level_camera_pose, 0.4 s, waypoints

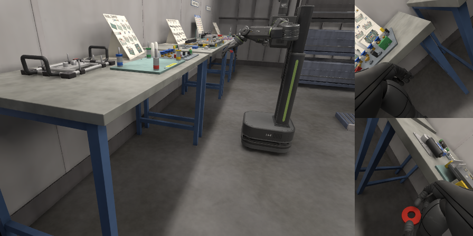R 556 246 2363, 0 100 0, -99 0 -15, 17, tips 14 18 91, 15 58 92, 5 37 59, -8 35 52, -18 34 48. L 397 220 1707, 0 100 0, 96 0 -28, 81, tips 13 10 103, 18 -89 104, 3 -90 105, -11 -90 102, -24 -88 86. Base. Camera 1071, 1 39 92, 100 -3 0
R639561841500600500401500485017t500500500i500500500m500500500r500500500l500500500 L599555677500600500596500472081t500500500i500500500m500500500r500500500l500500500 B500500500

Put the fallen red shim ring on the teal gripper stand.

R639536841500600500401500485014t500501499i500497499 L599530677
